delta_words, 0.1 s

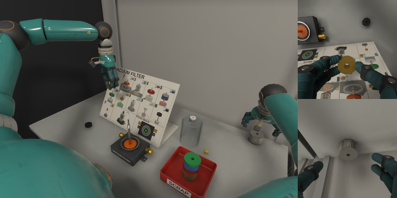R 474 452 545, 33 88 35, -74 0 68, 90, tips 0 -54 145, 12 53 147, -12 53 147. L -183 324 702, -1 100 -1, -69 0 73, 23, tips 0 21 145, 12 -20 146, -12 -19 146. Base. Camera 563, 0 50 87, 100 0 0

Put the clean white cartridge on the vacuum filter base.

R right 10 down 19 away 10 tipaway 1 cw 2 tipright 1 open 1t500500500i500500500m500500500 L right 0 close 14t500485494i500513496m500512496 B500500500
